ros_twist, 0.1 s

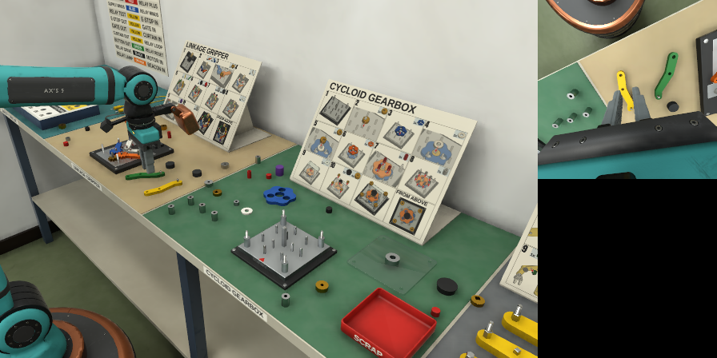R 429 -164 927, 1 1 -100, 48 88 1, 19. Base. Camera -370 -927 1498, 77 39 -50, 45 -89 0

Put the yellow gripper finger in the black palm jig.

twist: {linear: {x: -0.010, y: -0.017, z: -0.052}, angular: {x: 0.01, y: 0.03, z: -0.22}}
gripper: {position: 0.019}
cmd_vel: {linear: {x: 0.000, y: 0.000}, angular: {z: 0.00}}
